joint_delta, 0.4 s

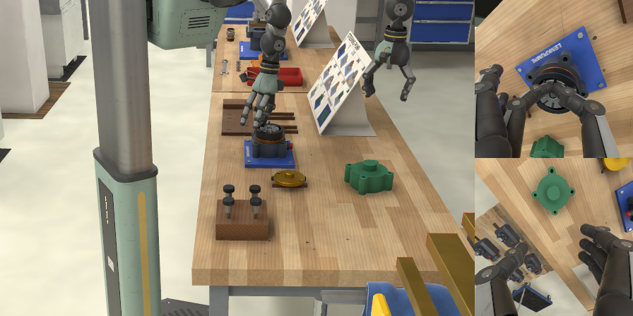R joints 109 42 -123 94 -71 14 16, 551 -293 257, -4 1 -100, -56 83 3, 75, tips 0 -47 145, 23 45 146, 0 45 147, -23 45 147. L joints 83 13 -115 109 -63 -6 29, 343 10 115, -15 -6 -99, 89 43 -17, 0, tips 0 6 144, 23 -78 145, 0 -7 146, -23 -78 145. Torso joints 922. Base. Camera -657 -1524 806, 47 78 -41, 86 -51 1

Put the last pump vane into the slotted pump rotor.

R500500500500500500500499t500500500i500501500m500500500r500501500 L497499498497502498497500t500499500i500500500m500501500r500500500 B500500500
